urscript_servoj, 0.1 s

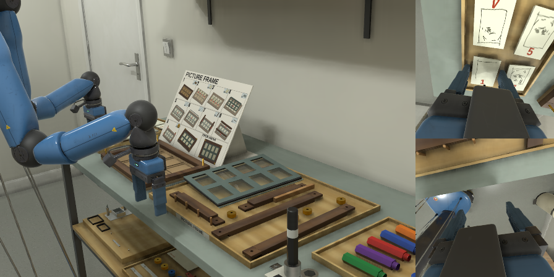R joints 26 9 104 0 -113 -48, 442 -394 941, 0 0 -100, 37 -93 0, 94. L joints 43 -6 110 0 -104 -16, 314 430 879, 1 -1 -100, 45 -89 1, 66. Torso joints 761. Base. Camera 365 -1520 1470, 19 93 -31, 97 -22 -5
servoj([0.4594, 0.1653, 1.8086, 0.0029, -1.9715, -0.8320]) # right
rq_move(0) # right
servoj([0.7454, -0.1013, 1.9179, 0.0075, -1.8161, -0.2801]) # left
rq_move(76) # left
set_torso([0.761])
set_base([0.000, 0.000, 0.0000])

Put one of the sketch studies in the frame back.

servoj([0.7456, -0.1023, 1.9120, 0.0071, -1.8073, -0.2803]) # left
